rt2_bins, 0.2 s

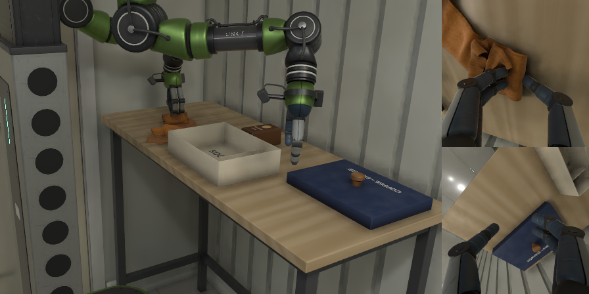R 305 -475 137, 10 14 -98, 60 78 17, 55, tips 0 -36 146, 12 35 146, -12 36 146. L 382 218 22, -5 -28 -96, 16 95 -28, 23, tips 0 20 145, 12 -20 146, -12 -20 146. Base. Camera -376 -1239 497, 51 79 -34, 85 -53 3

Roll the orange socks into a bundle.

0 128 128 128 128 128 128 145 128 128 128 128 128 128 128 128 128 128 127 128 124 129 128 227 128 124 127 128 132 127 128 131 127 128 128 128
